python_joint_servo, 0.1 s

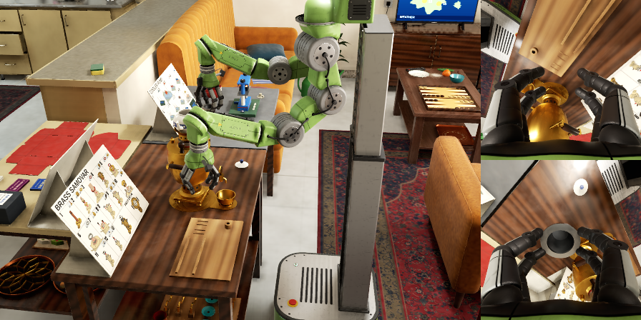R joints -7 -7 74 49 112 156 -24, 539 -142 302, -1 0 -100, -81 59 0, 52, tips 19 -34 146, 18 33 146, -18 33 146, -18 -35 146. L joints 26 -15 58 69 63 -143 -114, 471 352 221, 5 -8 -100, 84 55 0, 50, tips 18 33 147, 18 -33 147, -18 -33 147, -18 33 147. Torso joints 828. Base. Camera 102 1729 1111, 14 -86 -49, -99 -15 -2
right.servo_j([-0.130, -0.118, 1.298, 0.856, 1.960, 2.730, -0.419])
right.gripper.move(0.052)
right.move_thumb(0.019, -0.034, 0.146)
right.move_index(0.018, 0.033, 0.146)
right.move_middle(-0.018, 0.033, 0.146)
right.move_ring(-0.018, -0.035, 0.146)
left.servo_j([0.459, -0.261, 1.017, 1.206, 1.098, -2.502, -1.997])
left.gripper.move(0.050)
left.move_thumb(0.018, 0.033, 0.147)
left.move_index(0.018, -0.033, 0.147)
left.move_middle(-0.018, -0.033, 0.147)
left.move_ring(-0.018, 0.033, 0.147)
torso.move(0.828)
base.move(0.000, 0.000, 0.000)

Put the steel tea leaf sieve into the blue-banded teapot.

right.servo_j([-0.191, 0.018, 1.399, 0.650, 1.905, 2.797, -0.529])
right.gripper.move(0.037)
right.move_thumb(0.018, -0.027, 0.145)
right.move_index(0.018, 0.021, 0.144)
right.move_middle(-0.018, 0.021, 0.144)
right.move_ring(-0.018, -0.022, 0.144)
left.servo_j([0.459, -0.261, 1.017, 1.206, 1.099, -2.502, -1.997])
left.move_middle(-0.018, -0.034, 0.147)
